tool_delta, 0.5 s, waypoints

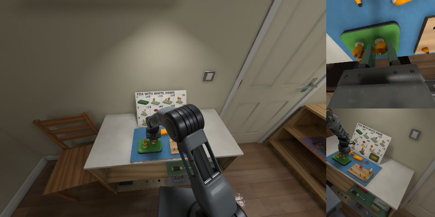R -64 678 444, -2 100 0, 100 2 8, 32. Base. Camera 761, 0 66 75, 100 0 0

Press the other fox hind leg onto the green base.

R501500500500500500511 B500500500
